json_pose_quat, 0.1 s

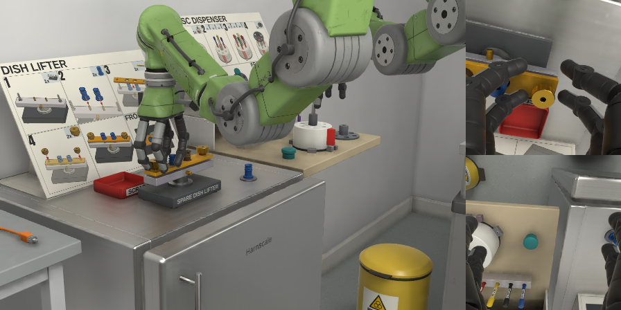R 354 -394 173, 0 0 -100, 0 100 0, 126, tips 18 -74 147, 18 74 147, -18 74 147, -18 -74 147. L 504 27 92, -1 0 -100, -9 100 0, 32, tips 18 24 146, 18 -24 147, -18 -24 146, -18 25 147. Base. Camera -214 927 422, 51 -82 -27, -85 -53 1
{"right": {"position": [0.354, -0.394, 0.173], "rotation": [0.000, 0.000, 1.000, 0.000], "gripper": 0.126, "thumb": [0.018, -0.074, 0.147], "index": [0.018, 0.074, 0.147], "middle": [-0.018, 0.074, 0.147], "ring": [-0.018, -0.074, 0.147]}, "left": {"position": [0.504, 0.027, 0.092], "rotation": [0.004, 0.047, -0.999, 0.000], "gripper": 0.032, "thumb": [0.018, 0.024, 0.146], "index": [0.018, -0.024, 0.147], "middle": [-0.018, -0.024, 0.146], "ring": [-0.018, 0.025, 0.147]}, "base": [0.000, 0.000, 0.000]}

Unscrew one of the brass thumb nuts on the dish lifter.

{"right": {"rotation": [0.001, 0.000, 1.000, -0.001]}, "left": {"position": [0.503, 0.029, 0.093], "rotation": [0.001, -0.044, -0.999, 0.001], "gripper": 0.033, "thumb": [0.018, 0.024, 0.147], "middle": [-0.018, -0.024, 0.147]}}
